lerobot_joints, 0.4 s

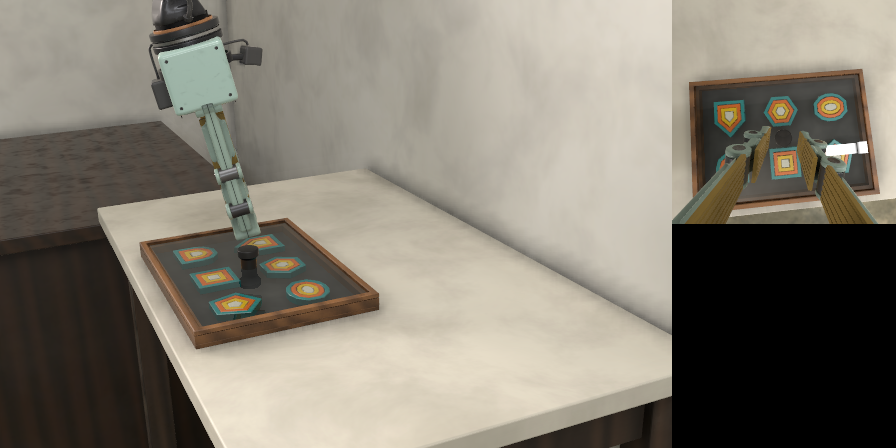R joints 4 54 93 -5 21 14, 947 -73 100, 21 -5 -98, -22 -97 0, 43. Torso joints 230. Camera 647 -1132 459, 36 87 -33, 92 -39 -3
{"j1.pos": 3.9, "j2.pos": 54.4, "j3.pos": 92.5, "j4.pos": -5.2, "j5.pos": 21.0, "j6.pos": 13.8, "grip.pos": 24, "t1.pos": 230.0}

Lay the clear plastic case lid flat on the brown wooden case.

{"j1.pos": 4.3, "j2.pos": 47.5, "j3.pos": 94.5, "j4.pos": -1.6, "j5.pos": 33.2, "j6.pos": 9.9, "grip.pos": 51, "t1.pos": 230.0}
